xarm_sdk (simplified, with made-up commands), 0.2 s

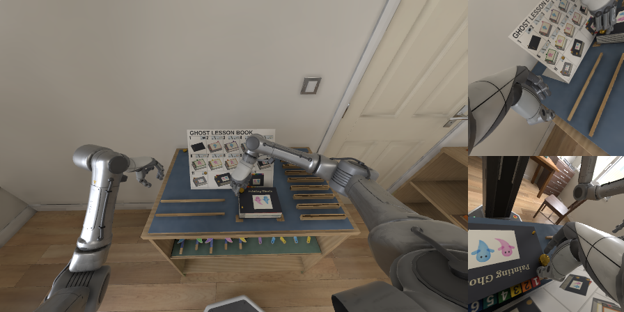R 555 -140 866, 0 0 -100, -60 80 0, 20, tips 14 25 135, 16 75 135, 7 47 80, -11 43 71. L 617 224 954, 0 0 -100, -74 67 0, 33, tips 15 -26 134, 26 -75 135, 7 -75 136, -11 -43 71. Base. Head -12 41. Camera 138 -17 1465, 73 -15 -67, -20 -98 0
right.set_servo_cartesian([555.3, -139.7, 866.2, -179.9, 0.2, -143.4])
right.set_gripper_position(168)
right.move_thumb(14.2, 24.5, 134.5)
right.move_index(16.4, 75.4, 135.0)
right.move_middle(6.8, 46.9, 80.1)
right.move_ring(-10.8, 43.2, 71.5)
left.set_servo_cartesian([616.9, 224.0, 954.2, -179.8, 0.1, -132.4])
left.set_gripper_position(267)
left.move_thumb(14.6, -26.4, 134.5)
left.move_index(25.6, -75.2, 135.3)
left.move_middle(7.3, -75.2, 135.6)
left.move_ring(-10.8, -43.5, 71.0)
base.move(0.0, 0.0, 0.0)
head.move(-11.8, 41.5)

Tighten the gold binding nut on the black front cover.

right.set_servo_cartesian([555.2, -139.8, 866.0, -179.8, 0.0, -143.5])
right.set_gripper_position(131)
right.move_thumb(15.3, 29.5, 134.5)
right.move_index(16.4, 73.4, 136.0)
right.move_middle(6.7, 47.3, 79.8)
right.move_ring(-10.9, 43.2, 71.5)
left.set_servo_cartesian([617.1, 224.1, 954.0, -179.9, 0.1, -132.4])
left.set_gripper_position(269)
left.move_thumb(14.8, -26.2, 134.5)
left.move_index(25.6, -75.3, 135.3)
left.move_middle(7.2, -75.2, 135.6)
left.move_ring(-11.0, -43.8, 70.9)
base.move(0.0, -0.1, 0.0)
